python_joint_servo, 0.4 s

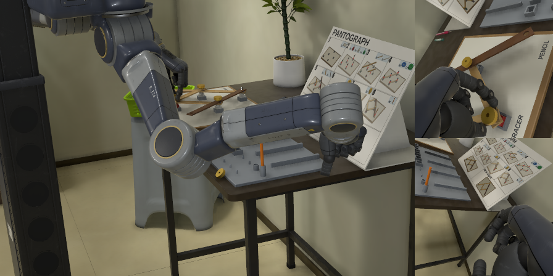R joints 87 59 -44 58 93 -109 -73, 360 -522 134, 6 30 -95, 70 67 26, 16, tips 18 25 107, 17 68 108, 6 43 74, -10 40 66, -22 39 60. L joints 89 85 -105 94 114 -49 -55, 420 362 68, 1 0 -100, -68 73 -1, 4, tips -2 -33 124, 31 -60 126, 6 -44 69, -10 -42 62, -21 -40 56. Torso joints 503. Base. Camera -366 -1539 629, 40 86 -33, 90 -44 -6
right.servo_j([1.511, 1.035, -0.760, 1.012, 1.624, -1.908, -1.280])
right.gripper.move(0.016)
right.move_thumb(0.018, 0.025, 0.107)
right.move_index(0.017, 0.068, 0.108)
right.move_middle(0.006, 0.043, 0.074)
right.move_ring(-0.010, 0.040, 0.066)
right.move_little(-0.022, 0.039, 0.060)
left.servo_j([1.559, 1.475, -1.841, 1.647, 1.993, -0.856, -0.968])
left.gripper.move(0.004)
left.move_thumb(-0.002, -0.033, 0.124)
left.move_index(0.031, -0.060, 0.126)
left.move_middle(0.006, -0.044, 0.069)
left.move_ring(-0.010, -0.042, 0.062)
left.move_little(-0.021, -0.040, 0.056)
torso.move(0.503)
base.move(0.000, 0.000, 0.000)

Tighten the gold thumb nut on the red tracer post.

right.move_ring(-0.010, 0.040, 0.065)
right.move_little(-0.021, 0.039, 0.060)
left.gripper.move(0.014)
left.move_thumb(0.016, -0.027, 0.124)
left.move_index(0.015, -0.065, 0.125)
left.move_middle(0.006, -0.044, 0.070)
left.move_little(-0.021, -0.040, 0.057)
